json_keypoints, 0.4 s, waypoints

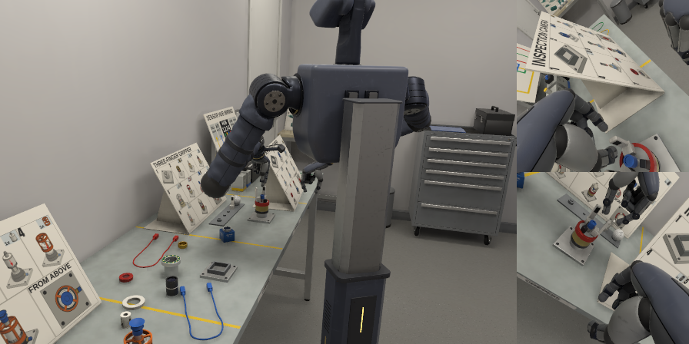R 431 -66 125, 1 0 -100, 53 85 0, 16, tips 15 25 124, 15 69 126, 7 43 74, -10 40 66, -21 39 60. L 484 122 153, 3 -2 -100, -88 48 -3, 12, tips 15 -28 124, 15 -65 125, 7 -44 72, -10 -40 62, -22 -39 57. Base. Camera -1066 547 632, 93 -24 -26, -24 -97 2
{"right": {"points": [430.6, -66.5, 245.0, 421.9, -81.7, 124.9, 441.0, -51.0, 125.1], "thumb": [14.8, 24.9, 124.3], "index": [15.3, 68.6, 125.7], "middle": [6.6, 43.5, 74.0], "ring": [-9.8, 40.3, 66.1], "little": [-21.5, 39.2, 59.7]}, "left": {"points": [480.5, 123.9, 273.1, 470.0, 129.4, 152.6, 497.9, 114.3, 153.7], "thumb": [14.9, -27.8, 124.5], "index": [15.3, -65.4, 125.4], "middle": [6.7, -43.5, 71.8], "ring": [-9.9, -39.9, 62.1], "little": [-21.6, -38.9, 56.8]}, "base": [0.0, 0.0, 0.000]}

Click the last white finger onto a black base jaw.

{"right": {"points": [430.6, -66.4, 245.0, 422.0, -81.6, 125.0, 441.0, -50.9, 125.1], "thumb": [15.0, 25.5, 124.6], "index": [15.1, 68.0, 125.2], "middle": [6.6, 43.6, 74.2], "ring": [-9.8, 40.1, 66.0], "little": [-21.0, 39.2, 59.1]}, "left": {"points": [510.8, 154.0, 278.3, 499.0, 160.3, 158.0, 527.0, 144.8, 158.7], "thumb": [15.0, -27.6, 124.5], "index": [15.3, -65.0, 125.4], "middle": [5.7, -43.6, 73.6], "ring": [-9.9, -39.9, 64.8], "little": [-21.2, -39.3, 58.6]}, "base": [0.0, 0.1, 0.000]}
